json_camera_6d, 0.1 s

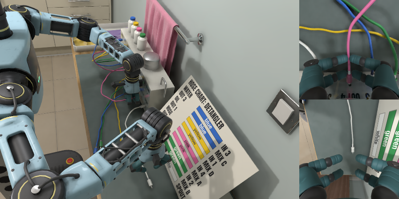R -7 219 752, -10 71 69, 94 -17 31, 24, tips 19 -20 109, 19 20 109, -19 20 109, -19 -20 109. L -92 7 1084, -11 71 69, -29 -69 66, 1, tips 19 7 110, 19 -10 110, -19 -12 108, -19 13 108. Base. Camera 1590, 10 -71 -69
{"right": {"position": [-0.007, 0.219, 0.752], "rotation": [-0.339, -0.682, 0.648, 0.935, -0.168, 0.312], "gripper": 0.024, "thumb": [0.019, -0.020, 0.109], "index": [0.019, 0.020, 0.109], "middle": [-0.019, 0.020, 0.109], "ring": [-0.019, -0.020, 0.109]}, "left": {"position": [-0.092, 0.007, 1.084], "rotation": [-0.951, 0.125, -0.282, -0.287, -0.692, 0.663], "gripper": 0.001, "thumb": [0.019, 0.007, 0.110], "index": [0.019, -0.010, 0.110], "middle": [-0.019, -0.012, 0.108], "ring": [-0.019, 0.013, 0.108]}, "base": [0.000, 0.000, 0.000]}

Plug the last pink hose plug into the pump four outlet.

{"right": {"position": [-0.007, 0.219, 0.752], "rotation": [-0.339, -0.681, 0.649, 0.935, -0.168, 0.312], "gripper": 0.024, "thumb": [0.019, -0.020, 0.109], "index": [0.019, 0.021, 0.109], "middle": [-0.019, 0.021, 0.109], "ring": [-0.019, -0.021, 0.109]}, "left": {"position": [-0.088, 0.006, 1.087], "rotation": [-0.951, 0.126, -0.281, -0.288, -0.692, 0.663], "gripper": 0.000, "thumb": [0.019, 0.002, 0.105], "index": [0.019, -0.001, 0.104], "middle": [-0.019, -0.005, 0.104], "ring": [-0.019, 0.006, 0.104]}, "base": [0.000, 0.000, 0.000]}
